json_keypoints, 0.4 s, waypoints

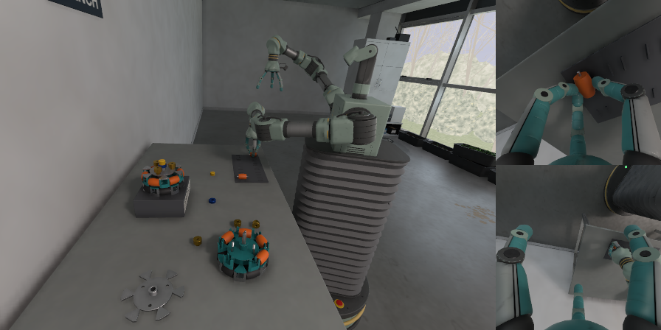R 450 -411 365, 0 0 -100, 0 100 0, 142, tips 0 -82 147, 71 41 147, -71 41 147. L 485 -147 27, 0 0 -100, -31 95 0, 15, tips 0 32 147, 7 -4 144, -5 -5 145. Base. Camera 286 1110 513, 16 -90 -41, -98 -20 7
{"right": {"points": [449.9, -410.8, 484.9, 450.1, -492.2, 365.1, 450.1, -330.1, 364.7], "thumb": [0.0, -81.8, 146.7], "index": [70.7, 40.8, 146.7], "middle": [-70.7, 40.8, 146.7]}, "left": {"points": [485.3, -147.2, 147.4, 479.8, -130.4, 27.5, 490.8, -163.8, 27.4], "thumb": [0.0, 31.6, 146.7], "index": [6.8, -4.3, 144.3], "middle": [-5.4, -4.7, 145.4]}, "base": [0.0, 0.0, 0.000]}

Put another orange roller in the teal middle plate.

{"right": {"points": [450.0, -410.8, 484.9, 450.1, -492.2, 365.1, 450.2, -330.1, 364.7]}, "left": {"points": [484.3, -146.8, 197.3, 481.1, -136.7, 77.3, 487.6, -156.7, 77.3], "thumb": [0.0, 20.3, 143.5], "index": [-1.9, 1.3, 138.6], "middle": [2.6, 4.2, 139.4]}, "base": [0.1, -0.2, 0.000]}
